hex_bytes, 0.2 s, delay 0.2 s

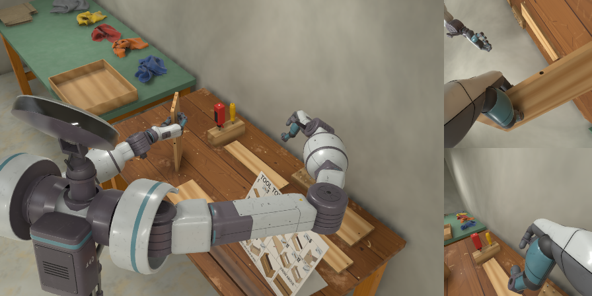R 250 1186 1465, -54 77 34, 36 -15 92, 29, tips 24 22 137, 25 88 135, 8 55 93. L -228 1224 1609, 9 2 100, -100 1 9, 8, tips 21 -44 153, 30 -72 155, 6 -74 154. Base. Camera 1500, -1 66 75, 100 1 0

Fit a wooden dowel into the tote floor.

66B80997787765C75FE627FF8327FF8007D9802800800800800800800800800800FFF800800800800800800800800800800800800
